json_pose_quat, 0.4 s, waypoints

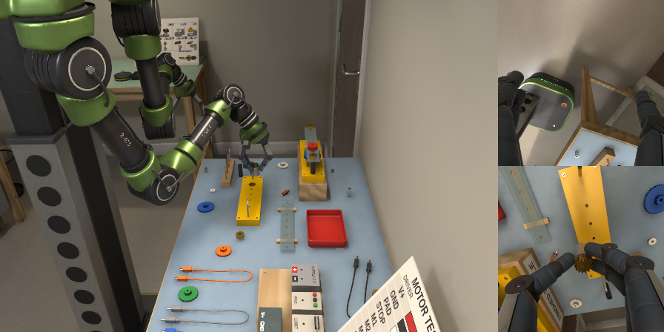R 397 167 147, 0 -1 -100, -99 16 0, 13, tips 0 -15 145, 12 12 146, -12 17 147. L 80 642 115, -1 -1 -100, 94 33 -1, 126, tips 0 75 145, 12 -74 147, -12 -74 147. Base. Camera 499 -1005 851, -9 85 -51, 100 7 -5
{"right": {"position": [0.397, 0.167, 0.147], "rotation": [0.002, 0.649, -0.761, 0.004], "gripper": 0.013, "thumb": [0.000, -0.015, 0.145], "index": [0.012, 0.012, 0.146], "middle": [-0.012, 0.017, 0.147]}, "left": {"position": [0.080, 0.642, 0.115], "rotation": [0.001, -0.577, -0.817, 0.004], "gripper": 0.126, "thumb": [0.000, 0.075, 0.145], "index": [0.012, -0.074, 0.147], "middle": [-0.012, -0.074, 0.147]}, "base": [0.000, 0.000, 0.000]}

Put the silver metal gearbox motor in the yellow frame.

{"right": {"position": [0.374, 0.247, 0.115], "rotation": [0.001, 0.705, -0.709, 0.000], "gripper": 0.001, "thumb": [0.000, -0.002, 0.140], "index": [0.012, 0.004, 0.143], "middle": [-0.012, 0.002, 0.141]}, "left": {"rotation": [0.001, -0.577, -0.817, 0.003]}}
